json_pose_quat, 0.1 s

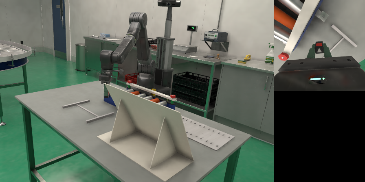R 589 163 109, 0 0 -100, 76 65 0, 25. Base. Camera 1420 1218 569, -68 -66 -31, -71 71 6
{"arm": {"position": [0.589, 0.163, 0.109], "rotation": [0.000, 0.418, 0.909, -0.001], "gripper": 0.025}, "base": [0.000, 0.000, 0.000]}

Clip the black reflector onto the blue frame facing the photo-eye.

{"arm": {"position": [0.581, 0.180, 0.115], "rotation": [-0.004, 0.341, 0.940, 0.000], "gripper": 0.010}}
